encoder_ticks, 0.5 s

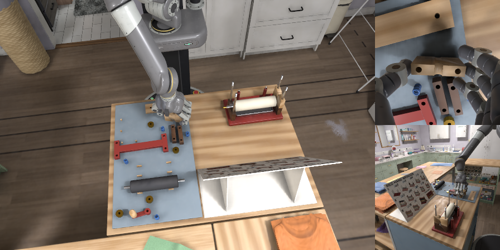R joints 45 38 48 124 -50 52 -59, 448 -15 54, -17 5 -98, 29 96 0, 80, tips 0 -51 176, 30 40 178, 0 52 178, -30 40 178. Torso joints 805. Base. Camera 1158 -5 1055, -54 4 -84, 13 99 -4
2559,2479,2589,3461,1484,2640,1377,80,0,-51,176,30,40,178,0,52,178,-30,40,178,805,0,0,2048

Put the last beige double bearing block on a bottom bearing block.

2601,2394,2659,3462,1561,2704,1345,65,0,-50,176,30,42,178,0,43,177,-30,42,178,805,0,0,2048
